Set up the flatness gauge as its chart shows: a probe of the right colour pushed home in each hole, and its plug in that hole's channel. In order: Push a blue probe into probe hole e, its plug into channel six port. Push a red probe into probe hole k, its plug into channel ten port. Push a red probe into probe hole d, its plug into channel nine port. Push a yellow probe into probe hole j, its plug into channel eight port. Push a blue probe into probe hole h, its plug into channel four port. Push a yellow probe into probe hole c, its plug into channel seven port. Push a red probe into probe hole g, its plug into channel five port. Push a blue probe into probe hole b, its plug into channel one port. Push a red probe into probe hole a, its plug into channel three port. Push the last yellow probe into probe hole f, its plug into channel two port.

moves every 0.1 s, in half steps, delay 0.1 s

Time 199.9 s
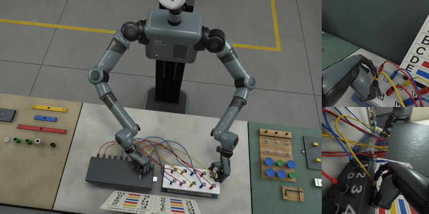C564 R483824314494569428594480472014t517525608i526566609m506545572r487540564e426774431 L576819309437571469444486581003t517468607i525444609m506455564r486457557e626782429

R500498503r500500501
hold
hold
hold
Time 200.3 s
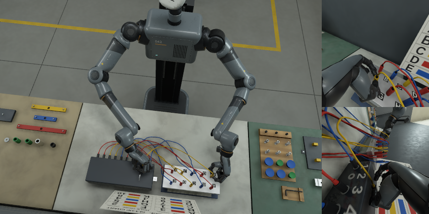C564 R483824315494569428594480472013t517526608i526567609m506544575r487540566e426775432 L576819309437571469444486581003t517468607i525444609m506455564r486457557e626782429

hold
hold
hold
R499502499500504500500
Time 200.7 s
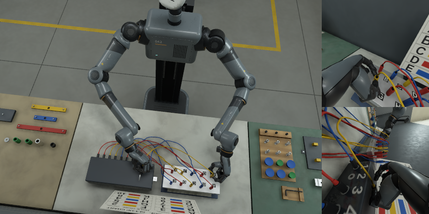C564 R483824315494569428594480472013t517526608i526567609m506544575r487540567e426775432 L576819309437571469444486581003t517468607i525444609m506455564r486457557e626782429

R494502497500508500500
R494504497500510500500
R494502497499508501500
hold
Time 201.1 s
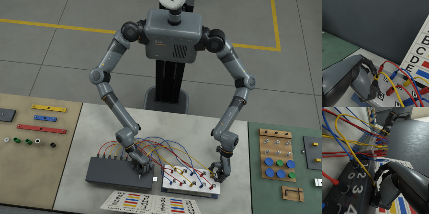C564 R483824314491569429593480468013t517526608i526567609m506544575r487540567e427779434 L576819309437571469444486581003t517468607i525444609m506455564r486457557e626782429

hold
hold
hold
hold
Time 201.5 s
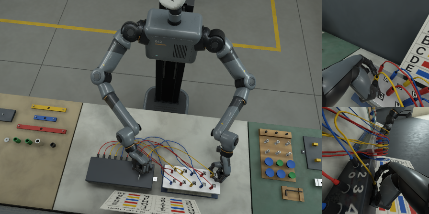C564 R482824314489569428592480467012t517526608i526567609m506544575r487540567e428780434 L576819309437571469444486581003t517468607i525444609m506455564r486457557e626782429

Rt501499500
Rt501504500i500494500
hold
hold
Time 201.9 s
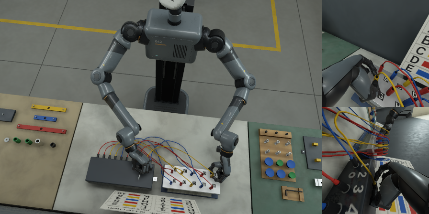C564 R482824314489569428592480467012t517526608i526566609m506544575r487540567e428780434 L576819309437571469444486581003t517468607i525444609m506455564r486457557e626782429

Rt500503500i499494499
R500502500i500497500
R500506500t500502500i500500499
Rt500497500i500499500
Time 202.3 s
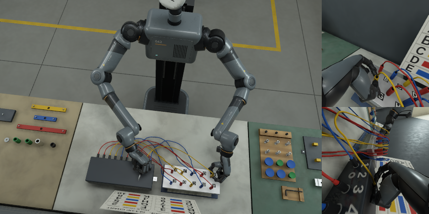C564 R482824314489569428592480467004t517531608i525559609m506544575r487540567e428780434 L576819309437571469444486581003t517468607i525444609m506455564r486457557e626782429

R500508500t501500499i500497499m500500499
R500508500t501502498i500495498m500500497r500500497
Rt501505498i500494498
Rm500500497r500500497
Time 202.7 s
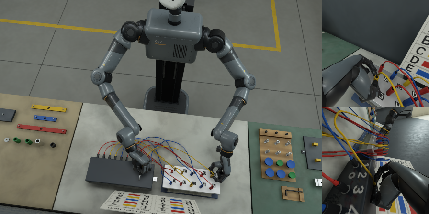C564 R482825314489569428592480467003t517531607i525557608m506544574r487540566e429781434 L576819310437571469444486581003t517468607i525444609m506455564r486457557e626782429

R497508500t501505499i500494499m500500497r500500497
R496510501m500500497r500500497
Ri500494498m500500497r500500497
Rt501506498m500500497r500500497
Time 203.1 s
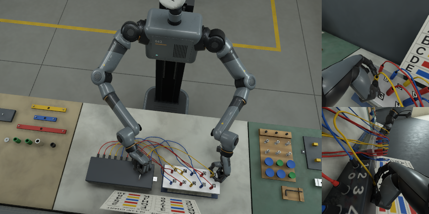C564 R483825314489569428592480467002t517531607i525556608m506544570r487540562e429781434 L577819310437571469444486581003t517468607i525444609m506455564r486457557e626782429

Ri500493497m500500497
Rm500500497r500501497
hold
Rm500501498
R496506501t501508497i499491496m500501498r500501499
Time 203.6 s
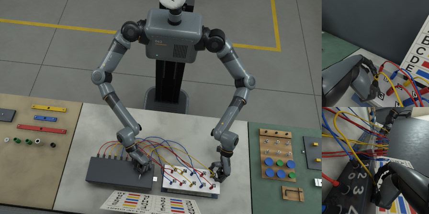C564 R483825314489569428592480467002t517532607i525556608m506544565r487541558e429781434 L577819310437571469444486581003t517468607i525444609m506455564r486457557e626782429

R496500501t501509497
R498488510r500502499
R501474524501500501500i499490495
R504468543501498501500t502506498i499493496 Lt501495499
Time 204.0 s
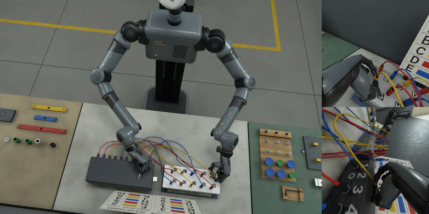C564 R482824315489569429592480466002t516532607i525556609m506545564r487542557e428781435 L576819309437571469444486581003t517468607i525444609m506455564r486457557e626782429

R506476560500496503500t502504499i500495497
R509486565501494504500
R510494567503494503500t502506498i500494496
R510502567503496503500i500493496
